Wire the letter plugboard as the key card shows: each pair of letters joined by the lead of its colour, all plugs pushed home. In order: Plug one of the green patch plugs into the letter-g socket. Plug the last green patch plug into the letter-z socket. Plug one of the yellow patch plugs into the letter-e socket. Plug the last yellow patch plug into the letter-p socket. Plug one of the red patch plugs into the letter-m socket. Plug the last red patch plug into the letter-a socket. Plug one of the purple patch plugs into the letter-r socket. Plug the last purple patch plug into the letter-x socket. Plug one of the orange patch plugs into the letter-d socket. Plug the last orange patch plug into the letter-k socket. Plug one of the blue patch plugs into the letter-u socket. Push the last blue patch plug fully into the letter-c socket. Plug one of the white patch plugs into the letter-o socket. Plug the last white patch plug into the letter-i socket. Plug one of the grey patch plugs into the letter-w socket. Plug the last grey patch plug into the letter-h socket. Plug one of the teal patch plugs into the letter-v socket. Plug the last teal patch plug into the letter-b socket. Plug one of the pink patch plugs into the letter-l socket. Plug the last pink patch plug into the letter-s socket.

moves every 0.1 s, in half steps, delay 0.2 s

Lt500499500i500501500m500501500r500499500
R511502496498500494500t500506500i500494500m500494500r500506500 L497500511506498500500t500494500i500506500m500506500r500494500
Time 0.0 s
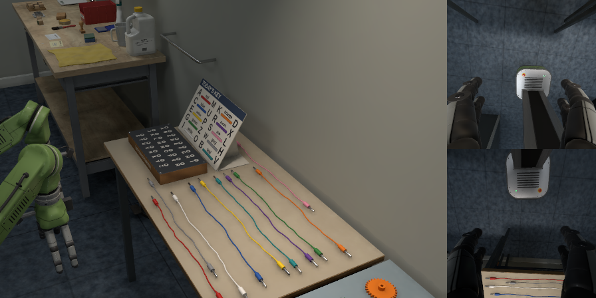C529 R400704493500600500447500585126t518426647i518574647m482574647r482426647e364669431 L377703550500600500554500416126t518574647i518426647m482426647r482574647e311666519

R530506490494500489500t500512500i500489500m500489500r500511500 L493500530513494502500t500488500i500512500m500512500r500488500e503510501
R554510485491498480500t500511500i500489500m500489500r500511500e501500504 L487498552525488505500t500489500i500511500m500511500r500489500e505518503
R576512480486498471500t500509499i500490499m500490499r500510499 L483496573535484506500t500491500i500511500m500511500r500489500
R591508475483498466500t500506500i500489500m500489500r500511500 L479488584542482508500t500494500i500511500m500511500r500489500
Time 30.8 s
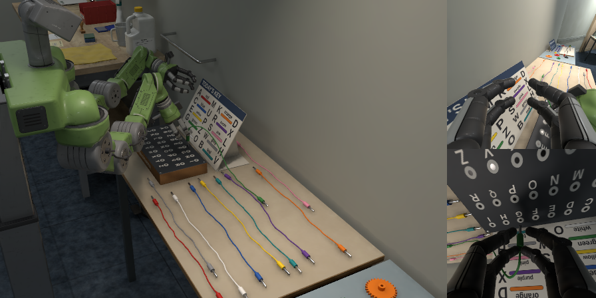C529 R463728692543589514471499596013t518485647i518515647m482506646r482488647e424687607 L469687723581530449447500415021t518518647i518482647m482482647r482518646e392680683

R499514496
R499512496
R499512496
hold
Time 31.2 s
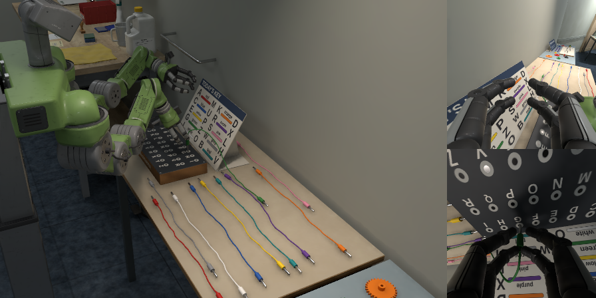C529 R463732692543589514471499596013t518485647i518515647m482506646r482488647e424688607 L469687723581530449447500415021t518518647i518482647m482482647r482518646e392680683

hold
hold
R499510496
R501524496
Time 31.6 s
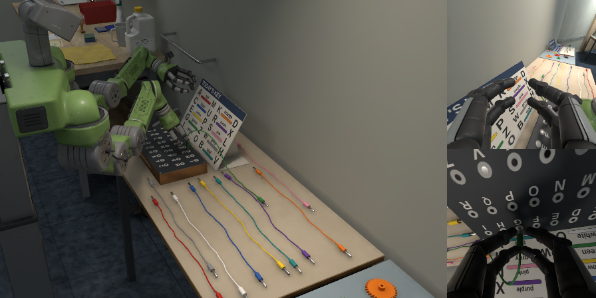C529 R463733692543589514471499596013t518485647i518515647m482506646r482488647e424689607 L469687723581530449447500415021t518518647i518482647m482482647r482518646e392680683

R501530496
R501532496
R501532497500500500500
R501534497
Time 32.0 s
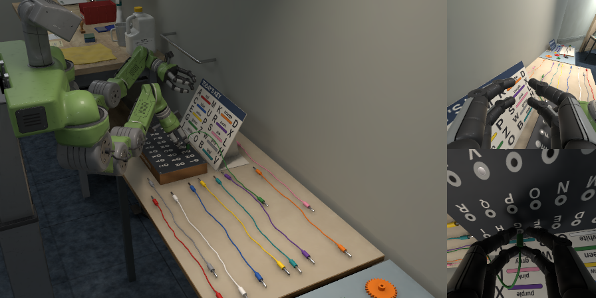C529 R463737692544589515471498596013t518485647i518515647m482506646r482488646e424690607 L469687723581530449447500415021t518518647i518482647m482482647r482518646e392680683

R501526497
hold
R501518496m500491496r500507498
R501516496
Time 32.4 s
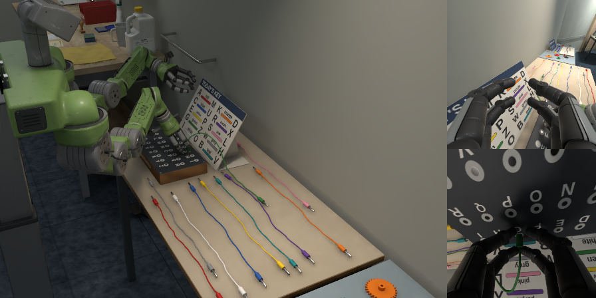C529 R463739692545588515471498596013t518485647i518515647m482505645r482488646e424690607 L469687723581530449447500415021t518518647i518482647m482482647r482518646e392680683

R498506494m500494498
R496494493
R496492495
hold
hold
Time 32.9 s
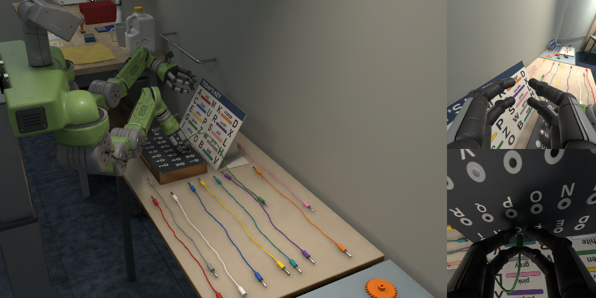C529 R463739692544589515471499596013t518485647i518515647m482506646r482487646e424691606 L469687723581530449447500415021t518518647i518482647m482482647r482518646e392680683

R498496494
Rm500493497r500507498
hold
hold
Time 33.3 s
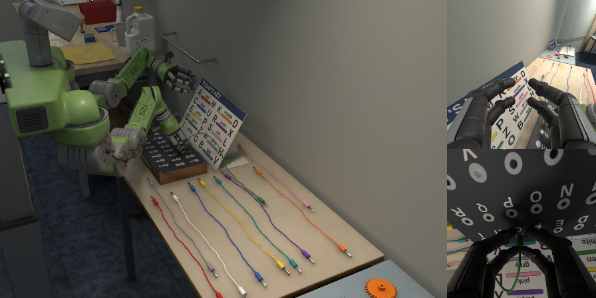C529 R463739692543589515471499596013t518485647i518515647m482506646r482488647e424691606 L469687723581530449447500415021t518518647i518482647m482482647r482518646e392680683

hold
hold
R499496496
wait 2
R501492496t500496500i500504500m500514501r500494500
R500486494500502500500m500517501r500492500
R498474492499506503500m500517501r500491500
R499464490498510507500m500505500r500497500
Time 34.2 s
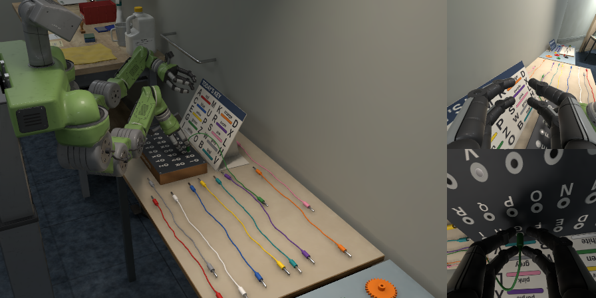C529 R463737691543589514472499596020t518482647i518518647m482518647r482482647e424690606 L469687723581530449447500415021t518518647i518482647m482482647r482518646e392680683

R513450475498522513500m500499500e519468513 Le501496504
R530446457496534520500m500497500r500502500e534460508 L500498494
R545452444496540527500e549458503 L512500479e506512494
R557464434497544530500 L528502464501502502500
